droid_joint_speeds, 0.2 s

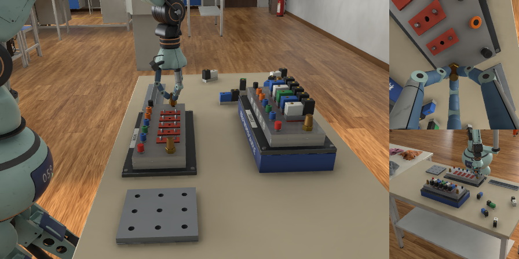R joints -29 24 107 -7 41 -82, 396 229 906, 0 0 -100, -44 90 0, 12, tips 0 -15 146, 12 7 146, -12 7 146. Torso joints 255. Base. Camera 381 -812 1294, 7 89 -44, 100 -9 -2

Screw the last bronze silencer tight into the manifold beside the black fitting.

[-0.02, 0.01, -0.05, 0.00, 0.05, 0.02, 1.00, 0.000, 0.000, 0.000, 0.000, 0.000, 0.000, 0.000, 0.000, 0.000, 0.000, 0.000, 0.000, 0.00]
